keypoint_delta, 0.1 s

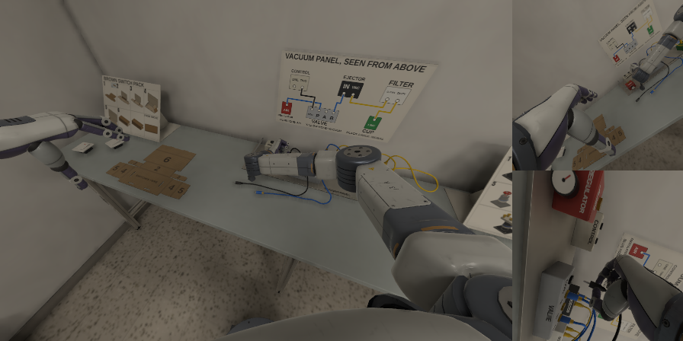R 156 513 593, 92 35 16, -14 -8 99, 1, tips 18 34 107, 19 55 108, 6 45 62, -10 44 55, -22 42 51. L -309 240 266, 16 94 31, -42 35 -84, 96, tips 15 12 123, 21 -106 124, 4 -106 125, -13 -107 122, -28 -104 102. Base. Head -13 46. Camera 617, 0 72 70, 100 0 0

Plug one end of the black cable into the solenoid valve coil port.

R510516500502492507503493498t501510495i503488492m500500500r500500500l500500500 L500500500 B500500500 E500500
